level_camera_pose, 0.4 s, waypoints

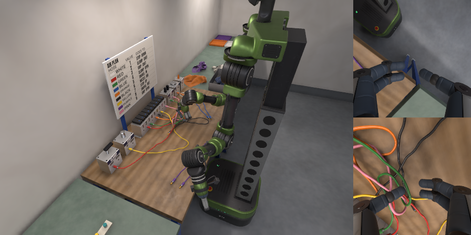R 25 902 1117, 0 100 0, 64 0 -77, 25, tips 0 -22 129, 12 21 131, -12 20 131. L 101 866 480, 17 98 3, 18 0 -98, 26, tips 0 22 130, 12 -21 131, -12 -21 131. Base. Camera 969, -2 62 78, 100 3 0
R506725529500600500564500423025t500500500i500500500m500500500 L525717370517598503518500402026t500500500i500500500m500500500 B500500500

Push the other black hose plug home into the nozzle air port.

R506736528500600500559500419011t500507500i500494500m500494500
